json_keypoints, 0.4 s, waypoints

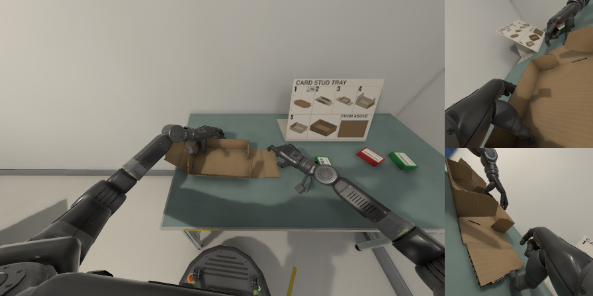R 539 -178 29, 50 34 -80, 51 62 59, 40, tips 14 9 117, 15 85 118, 6 44 74, -10 40 66, -22 39 59. L 586 106 34, 22 -27 -94, -59 73 -35, 96, tips 15 13 122, 21 -105 124, 4 -106 125, -13 -107 121, -28 -104 102. Base. Head 6 46. Camera 92 7 570, 66 8 -75, 11 -99 -1
{"right": {"points": [478.3, -218.3, 124.2, 523.1, -196.4, 11.0, 554.1, -158.8, 46.6], "thumb": [13.7, 8.9, 116.7], "index": [14.7, 85.1, 118.0], "middle": [6.0, 43.5, 74.3], "ring": [-9.7, 40.3, 66.3], "little": [-21.5, 38.8, 59.2]}, "left": {"points": [559.7, 138.3, 146.8, 551.8, 148.4, 14.1, 620.7, 64.2, 54.3], "thumb": [15.3, 12.6, 121.7], "index": [21.5, -105.1, 124.4], "middle": [3.9, -106.2, 125.0], "ring": [-12.6, -106.7, 121.4], "little": [-27.6, -103.9, 102.5]}, "base": [0.0, 0.0, 0.000], "head": [0.110, 0.798]}

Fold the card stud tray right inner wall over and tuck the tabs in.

{"right": {"points": [478.9, -212.5, 145.9, 522.9, -191.2, 32.1, 555.0, -152.7, 68.4], "thumb": [15.2, 7.8, 116.8], "index": [15.1, 85.1, 118.5], "middle": [6.0, 43.6, 74.6], "ring": [-9.8, 40.4, 65.6], "little": [-21.0, 38.2, 59.9]}, "left": {"points": [556.4, 140.6, 132.6, 550.2, 148.9, -0.3, 617.6, 64.5, 41.9], "thumb": [15.0, 10.4, 121.7], "index": [22.2, -105.2, 124.4], "middle": [3.8, -105.7, 125.1], "ring": [-12.6, -106.9, 121.4], "little": [-27.5, -104.1, 102.4]}, "base": [0.0, -0.1, 0.000]}
